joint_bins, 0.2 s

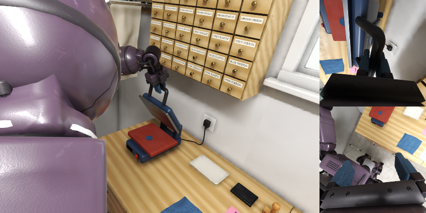R joints 35 131 59 109 -34 84 -148, 390 -174 1415, 41 44 -80, 60 -79 -12, 94. L joints 122 48 -63 74 -101 95 -39, 824 88 1162, 38 0 -93, 93 0 38, 18. Torso joints 129. Camera 245 -548 1529, 60 65 -47, 76 -64 9

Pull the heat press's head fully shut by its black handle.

128 128 128 128 128 128 128 255 126 131 128 137 128 128 134 0 128
